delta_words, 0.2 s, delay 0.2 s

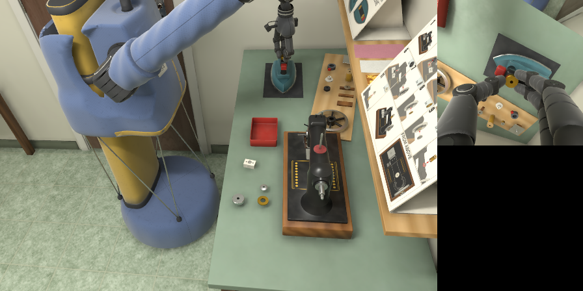R 191 865 1382, 0 100 0, -24 0 97, 16, tips 0 -20 175, 15 18 177, -15 19 177. Base. Camera 1801, -7 70 71, 100 9 0

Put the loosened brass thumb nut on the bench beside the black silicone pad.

R right 1 up 1 away 2 ccw 46 close 15t500518492i500484494m500488495 B500500500
